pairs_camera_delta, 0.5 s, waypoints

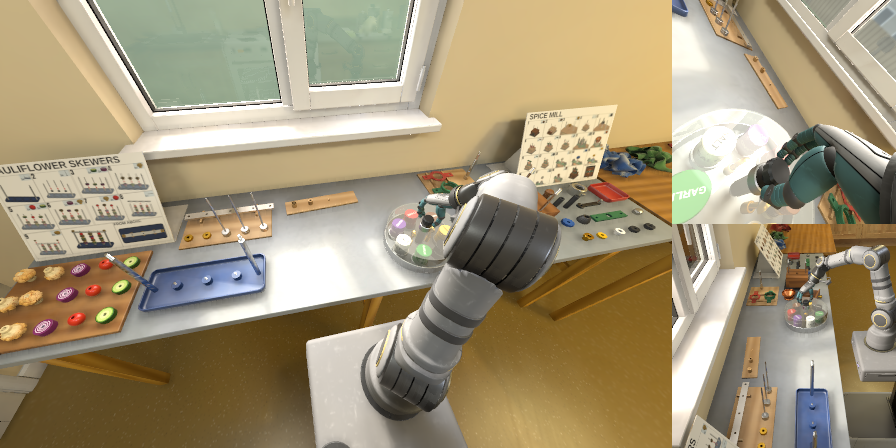R 283 -16 687, 1 66 75, -54 -63 56, 38, tips 12 14 105, 18 64 106, 4 65 105. Base. Camera 634, 0 -66 -75

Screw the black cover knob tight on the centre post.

position x=-1 y=+1 z=+0 rotation rx=-0.3 ry=-46.6 rz=-52.6 grip=-1 thumb thumb_x=+0 thumb_y=+0 thumb_z=+0 index index_x=+0 index_y=+0 index_z=+0 middle middle_x=+0 middle_y=+1 middle_z=+0 | base forward=+0 left=+0 turn_left=+0.0
